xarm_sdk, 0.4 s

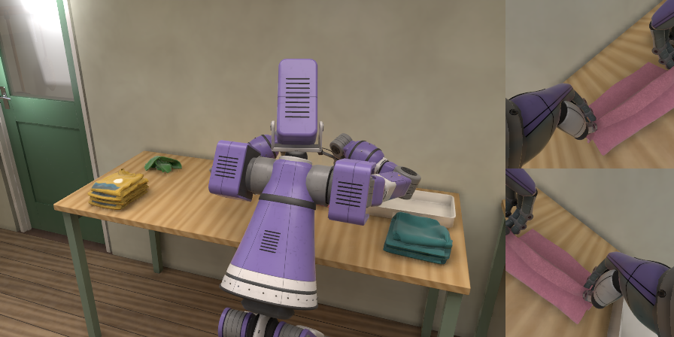R 562 -48 86, -20 -1 -98, 98 5 -20, 0, tips 16 41 123, 21 57 125, 4 55 124, -12 52 122. L 569 148 87, -21 1 -98, -98 6 21, 0, tips 17 -40 123, 21 -56 125, 4 -54 124, -13 -51 122. Base. Camera -1086 -351 879, 85 35 -39, 38 -93 -1
right.set_servo_cartesian([561.5, -47.6, 86.4, -168.4, 0.1, 92.8])
right.set_gripper_position(0)
right.move_thumb(16.3, 41.1, 122.5)
right.move_index(20.7, 56.9, 125.1)
right.move_middle(4.0, 55.1, 123.9)
right.move_ring(-12.5, 51.6, 121.5)
left.set_servo_cartesian([569.1, 148.3, 86.6, 168.1, -0.1, -93.3])
left.set_gripper_position(0)
left.move_thumb(16.9, -40.4, 123.1)
left.move_index(20.9, -56.5, 125.3)
left.move_middle(4.1, -54.0, 124.5)
left.move_ring(-12.7, -50.6, 121.8)
base.move(0.0, 0.0, 0.0)

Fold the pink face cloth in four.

right.set_servo_cartesian([586.2, -47.7, 66.8, -163.6, -0.1, 92.8])
right.move_thumb(17.3, 53.9, 117.4)
right.move_index(20.3, 46.7, 121.1)
right.move_middle(4.3, 52.4, 122.8)
right.move_ring(-12.5, 51.5, 121.6)
left.set_servo_cartesian([594.4, 147.1, 66.2, 163.5, -0.1, -93.4])
left.move_thumb(16.7, -55.5, 117.0)
left.move_index(19.9, -45.9, 121.3)
left.move_middle(4.6, -50.7, 123.2)
left.move_ring(-12.7, -50.8, 121.8)
base.move(-0.1, -0.2, 0.0)
